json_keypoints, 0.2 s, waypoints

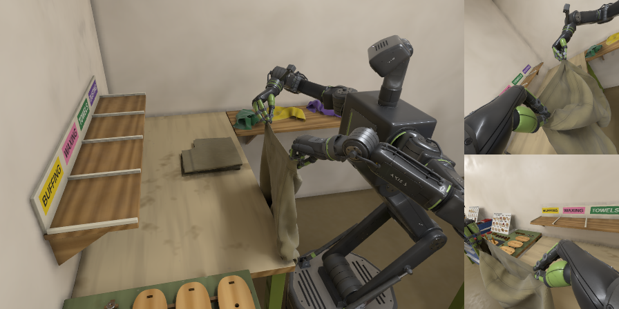R 400 -130 334, 0 72 -69, 97 17 18, 0, tips 14 39 126, 24 48 125, 7 52 128, -10 43 56, -22 42 51. L 401 175 334, 19 -33 -93, -47 80 -38, 0, tips 14 -42 124, 24 -47 125, 6 -49 125, -10 -43 56, -22 -42 51. Base. Camera 753 910 844, -18 -84 -52, -98 20 1
{"right": {"points": [399.4, -216.9, 416.9, 390.0, -132.2, 331.9, 409.4, -128.8, 335.5], "thumb": [14.5, 38.8, 125.5], "index": [24.1, 48.5, 125.2], "middle": [7.3, 52.1, 127.8], "ring": [-10.1, 43.4, 55.6], "little": [-21.8, 41.5, 50.9]}, "left": {"points": [377.7, 213.9, 444.9, 396.0, 182.7, 330.1, 405.4, 166.8, 337.6], "thumb": [14.4, -42.1, 124.4], "index": [24.3, -47.5, 124.8], "middle": [6.2, -48.7, 125.2], "ring": [-10.0, -43.3, 55.8], "little": [-22.0, -41.9, 50.7]}, "base": [0.0, 0.0, 0.000]}

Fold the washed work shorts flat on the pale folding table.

{"right": {"points": [426.9, -216.4, 393.1, 415.7, -132.6, 307.4, 435.4, -129.1, 310.6], "thumb": [20.1, 81.9, 101.2], "index": [17.3, 29.9, 115.2], "middle": [3.0, 28.1, 112.3], "ring": [-10.0, 43.0, 55.7], "little": [-21.5, 41.5, 50.9]}, "left": {"points": [402.9, 215.7, 422.0, 421.6, 184.9, 307.1, 431.3, 169.1, 314.7], "thumb": [20.6, -81.4, 101.5], "index": [16.1, -28.2, 115.0], "middle": [4.0, -30.1, 113.2], "ring": [-10.2, -43.5, 55.7], "little": [-21.4, -41.2, 51.1]}, "base": [-0.1, 0.0, 0.000]}
